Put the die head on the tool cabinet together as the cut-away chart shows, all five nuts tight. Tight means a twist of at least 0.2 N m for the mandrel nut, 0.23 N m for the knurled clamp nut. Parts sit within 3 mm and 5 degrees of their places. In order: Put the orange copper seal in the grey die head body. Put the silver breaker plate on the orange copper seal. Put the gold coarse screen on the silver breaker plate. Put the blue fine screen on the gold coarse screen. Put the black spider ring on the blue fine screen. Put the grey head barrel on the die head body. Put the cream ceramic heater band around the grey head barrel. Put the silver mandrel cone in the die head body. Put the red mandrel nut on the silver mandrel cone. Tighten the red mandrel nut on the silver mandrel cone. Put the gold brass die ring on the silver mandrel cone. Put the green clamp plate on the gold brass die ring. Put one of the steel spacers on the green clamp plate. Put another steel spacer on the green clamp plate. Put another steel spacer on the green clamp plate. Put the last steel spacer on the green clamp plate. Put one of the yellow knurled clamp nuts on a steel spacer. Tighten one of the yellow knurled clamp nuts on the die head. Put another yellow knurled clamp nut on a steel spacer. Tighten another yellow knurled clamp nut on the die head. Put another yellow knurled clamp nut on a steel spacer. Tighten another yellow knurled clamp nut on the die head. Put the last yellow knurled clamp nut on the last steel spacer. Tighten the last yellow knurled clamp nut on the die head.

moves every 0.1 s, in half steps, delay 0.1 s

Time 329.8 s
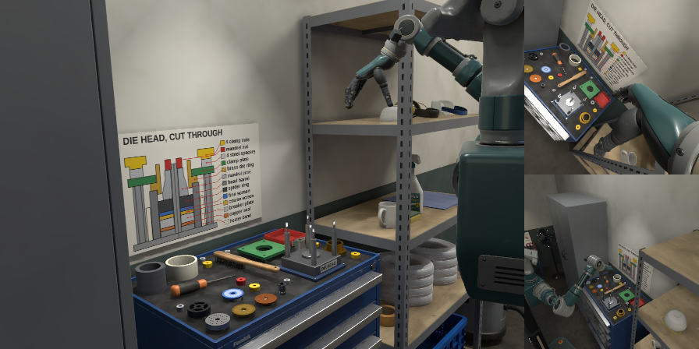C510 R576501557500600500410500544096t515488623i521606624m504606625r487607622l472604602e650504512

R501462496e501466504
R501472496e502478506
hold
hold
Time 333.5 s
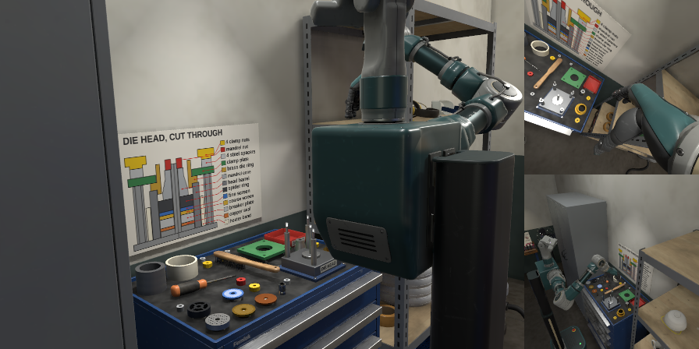C510 R572514564506599489439513578096t515488623i521606624m504606625r487607622l472604602e637510509

R424592445497520492500e481566537
R420584438502518495500e476566539
R418574434508514499500e471556538
R421562431511512502500e470546530
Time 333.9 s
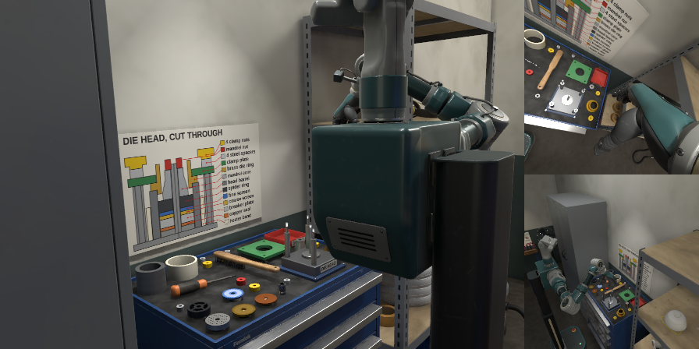C510 R559532554509599487450516585096t515488623i521606624m504606625r487607622l472604602e634520515

R428548431513510506500e472538527
R438536435512506509500e475528524
R450526444510504509500e479518518
R463516456508502510500
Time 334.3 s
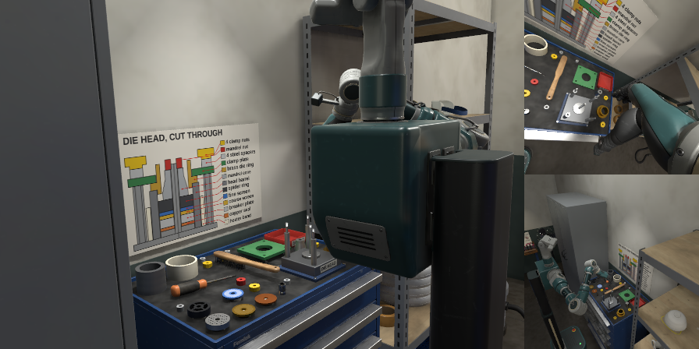C510 R544543541505600495456506590096t515488623i521606624m504606625r487607622l472604602e626530522

R476508468507502506500
R489504483503500503500
R495500493
hold
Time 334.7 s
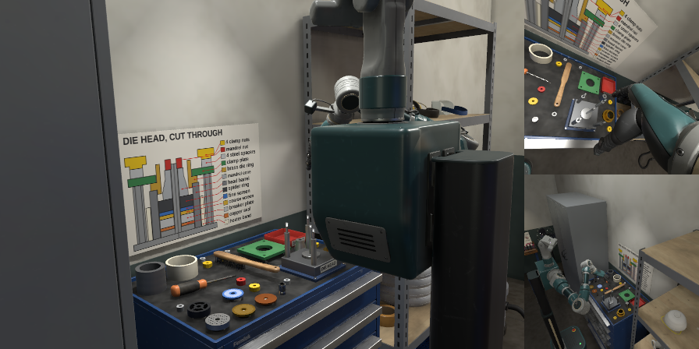C510 R538546535500600500457500590096t515488623i521606624m504606625r487607622l472604602e623533524

hold
hold
hold
R498496494
R497496492
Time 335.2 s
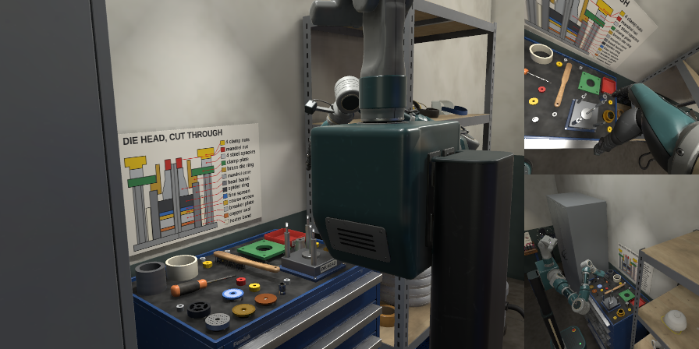C510 R538546535500600500457500590096t515488623i521606624m504606625r487607622l472604602e623533524

hold
R498498494
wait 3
Ri501500500r500494501l500499500
Ri502500500m501500500r500467498l502482507
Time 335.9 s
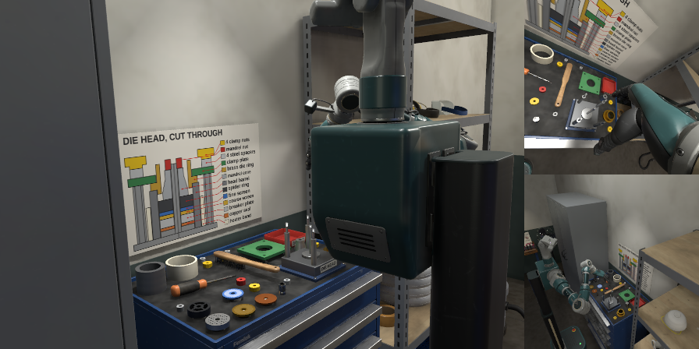C510 R538545535500600500457500590096t515488623i521606624m504606625r487607622l472604602e622534525

Rm502500500r502439474l505451500
Ri502500500r502446453l507438474
Rr504471453l505458454
Rr502494474l503487462
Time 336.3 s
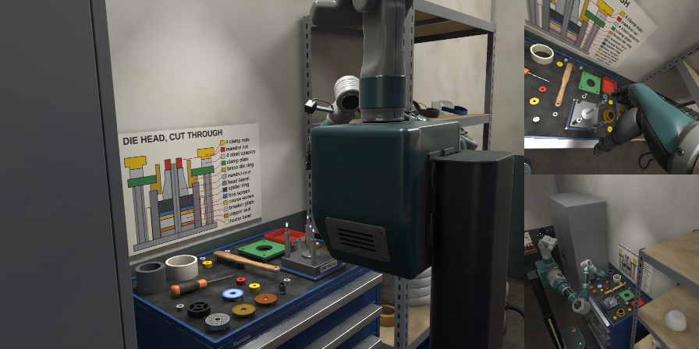C510 R538545535500600500457500590096t515488623i523605624m506606625r489546596l475553601e622534525

Rr500499492l501500483
Rr500500495l501500494
R498492494500502500500r500501496l500500496
R494476489r500500498l500500498
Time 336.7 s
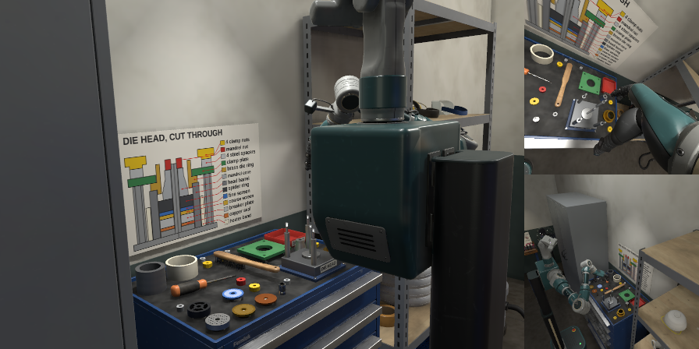C510 R538545535500600500457500590096t515488623i524605624m506606625r490540568l479539561e621534525

R483482483500508500500r500500499l500500499e460506523
R466512470500516500500e446504528
R453538460500522500500e443502530
R447548453500524500500t500501500m500499500e440484528
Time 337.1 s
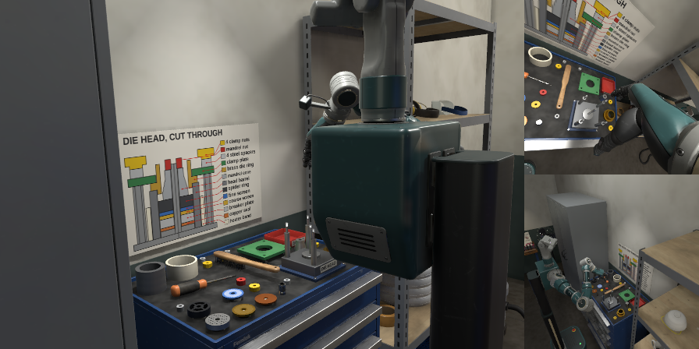C510 R535544532500600500463500593096t515488623i524605624m506606625r490540567l479539560e613536530

R447550453500522500500e447460524
R449548453500522500500e441448524
R445554450500522500500t500504501i500497501
R434564441500520500500t500503501m500497500
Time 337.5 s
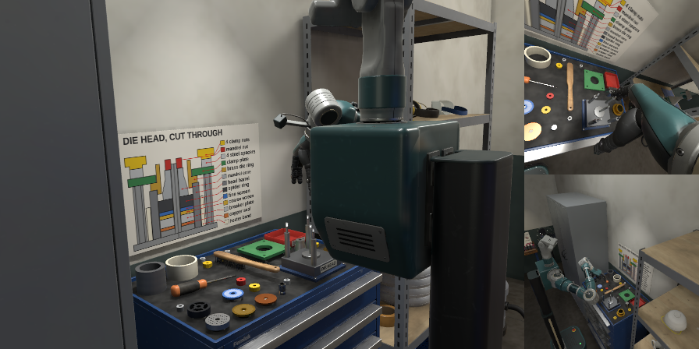C510 R524554523500600500478500598096t515489623i524605624m506605625r490540567l479539560e599529536

R425572434499516498500t500508501i500493501m500495500e378460517
R421574431500510500500m500495500e374448504
R428580432t500506500i500491500m500492500e380454493
R438590440498502501500t500505500i500496500m500489500e387458482
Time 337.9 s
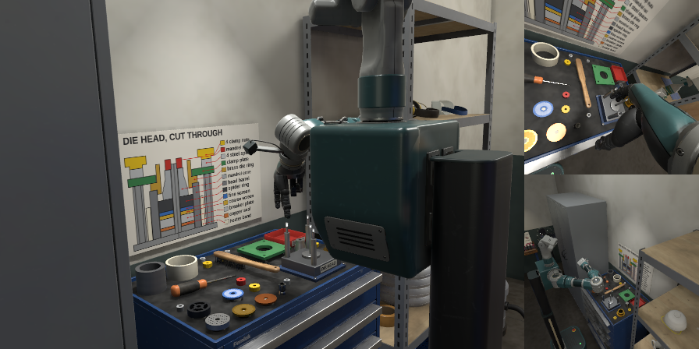C510 R509569511500600500490500599088t515497624i524598626m506601625r490540567l479539560e573521539

R449602453t500505500i500496500m500490500e401484481
R464612466t500505500i500496500m500495500e422530484
R482618479500500500500t500504500m500497500e449560493
R497614491i500496500e471568496
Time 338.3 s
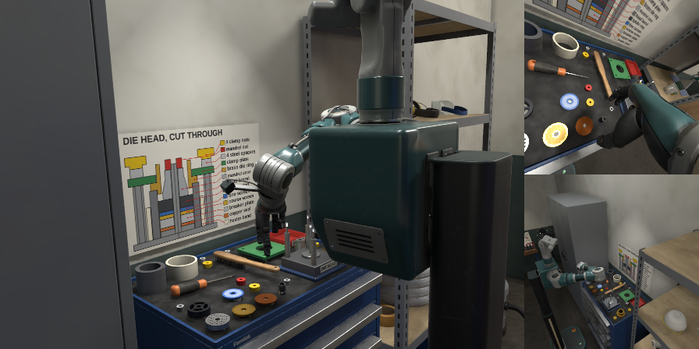C510 R497593500500600500491500600072t515503624i524591626m506590625r490540567l479539560e548522535

R502600495t500506500i500499500m500496500r500500499
R502574495t500501500m501500500
R501546496i500499500
R499524496i500499500
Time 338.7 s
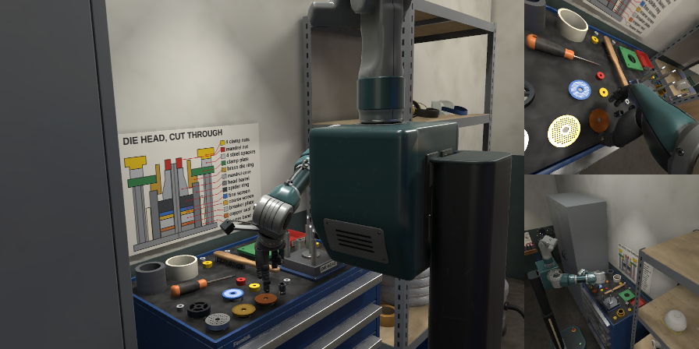C510 R497611500500600500491500600066t515507624i524589626m506587625r490540566l479539560e546532534

hold
R499500498
hold
hold
hold
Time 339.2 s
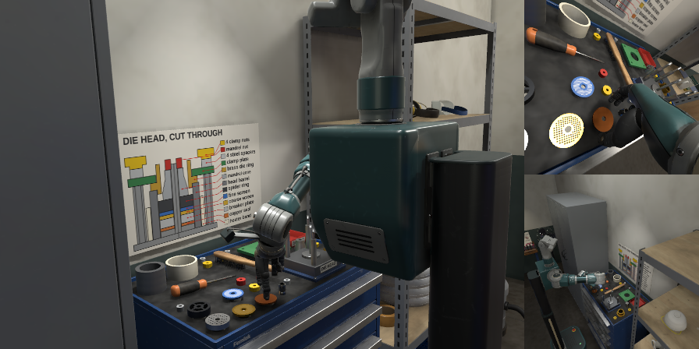C510 R497614500500600500491500600067t515506624i524588626m507588625r490540566l479539560e545534534

hold
R501500497
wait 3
R499512498
R500526500e497508499
R502532499
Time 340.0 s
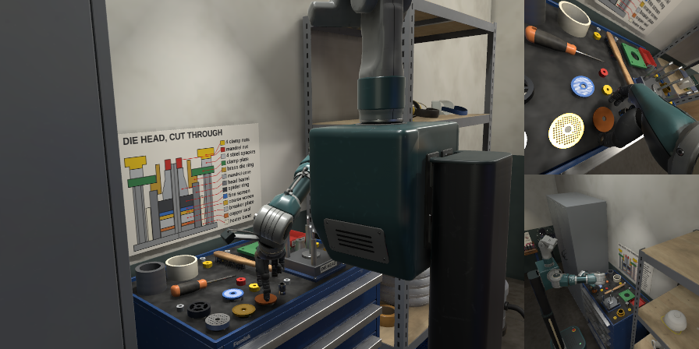C510 R497617500500600500491500600067t515506624i524588626m507588625r490540566l479539560e545535534

R503528497t500503500i500498500m500497500
R501518497t500508500i500493500m500492500
Rt500512500i500489500m500488500
Rt500511500i500489500m500489500
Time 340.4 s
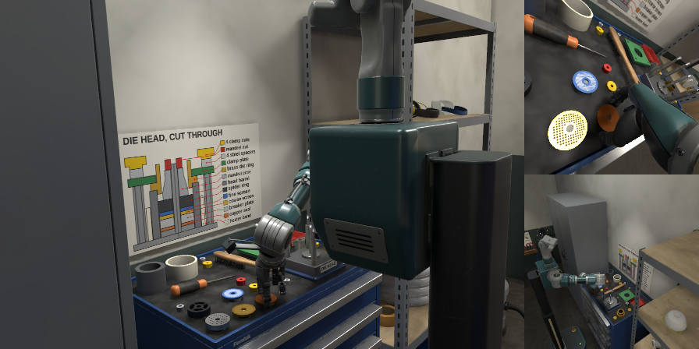C510 R497621500500600500491500600053t515513624i524581626m507581625r490540566l479539560e544537533

R501500496t500502500i500500499m500499500
Rt500507499i499501499m499499499r500501498l500501498
Rt501513498i499498499m499496498r500500497l501500497
R499496498i499495500m500494498r500500497l501500497
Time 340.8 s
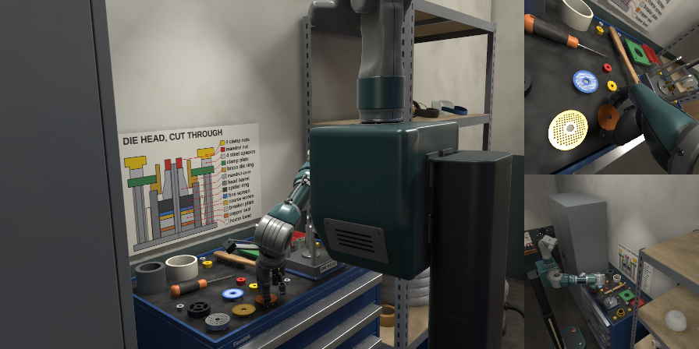C510 R497621500500600500491500600050t515516624i523580625m506580625r490540564l479539558e544537533

R499476498t500513498i500491499m500490498r500500497l501501497
R501450502500498500500r500500497l501500498
R511420517500492500500t500513498r500500497l500500498e543440518
R524404536500486500500t500514498i499494500r500500497l500500498
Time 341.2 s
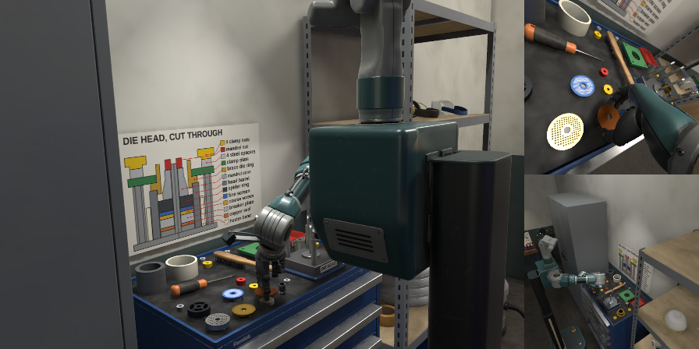C510 R498612502500600500488500599048t515515624i524578625m506579625r491540561l479539555e548531535

R542410561500478500500m500492499l500500498
R557428579500472500500e660434518
R563438592500470500500r499501498l500501498
R562438594500468500500
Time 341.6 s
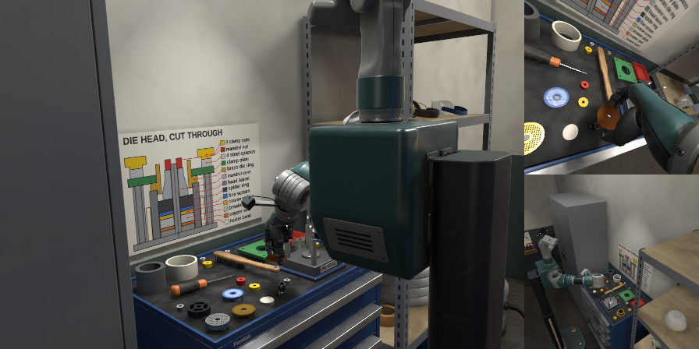C510 R507597516500600500473500596048t515515624i524579625m506579625r491540558l479540553e569520539

R562436594502468499500
R562438592502466499500r500502499l500501499
R563440592500466500500
R563446592500468500500
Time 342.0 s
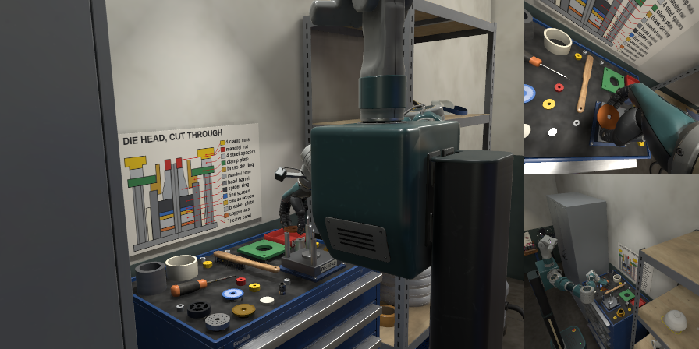C510 R520584536500600499451501587048t515515624i524579625m506579625r490542556l478541551e608518532

R558474588503470501500
R548508578503474501500
R530534547502484499500
R512540515
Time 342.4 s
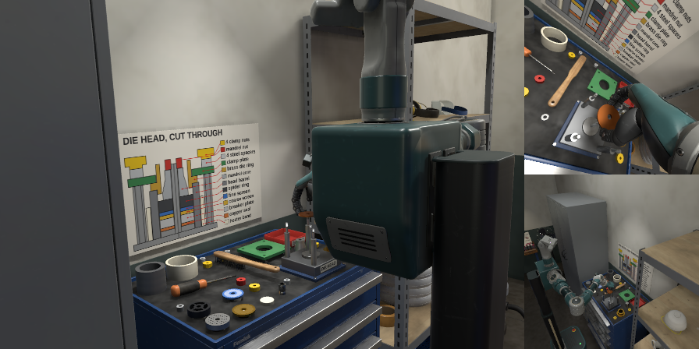C510 R532583554500600499434500576048t515515624i524579625m506579625r490542556l478541551e629527519

R501530497
R500514494
R501504496
hold
